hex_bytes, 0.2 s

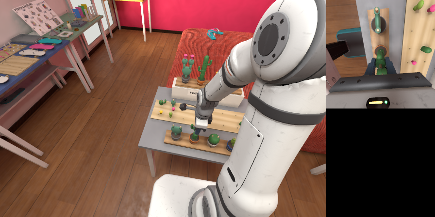R 169 610 373, 0 100 0, 18 0 98, 27. Base. Camera 752, 0 77 64, 100 0 0

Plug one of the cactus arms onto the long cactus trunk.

80780086C800800800D20800800800
